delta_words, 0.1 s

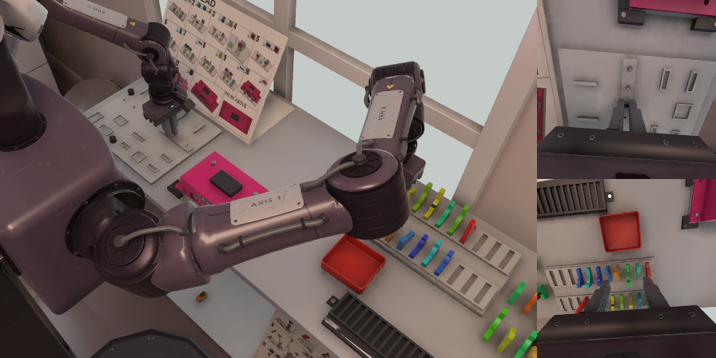R 235 854 663, 0 100 0, -73 0 68, 55. L -261 1007 986, 0 100 0, -69 0 -73, 8. Base. Camera 1038, 0 77 63, 100 0 0

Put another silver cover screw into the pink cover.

L right 1 up 23 tipaway 0 close 8 B500500500
